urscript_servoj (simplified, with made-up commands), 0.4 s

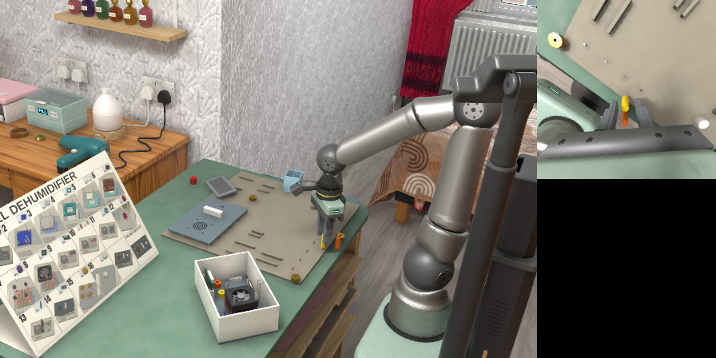R joints 125 15 121 137 -16 52 -38, 326 -56 56, 0 0 -100, 71 -70 0, 30. Torso joints 291. Base. Camera -121 1188 921, 39 -79 -47, -88 -47 5
servoj([2.1792, 0.2637, 2.1115, 2.3945, -0.2876, 0.9033, -0.6660])
rq_move(185)
set_torso([0.291])
set_base([0.000, 0.000, 0.0000])

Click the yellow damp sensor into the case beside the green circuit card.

rq_move(239)
set_base([0.000, 0.000, -0.0001])
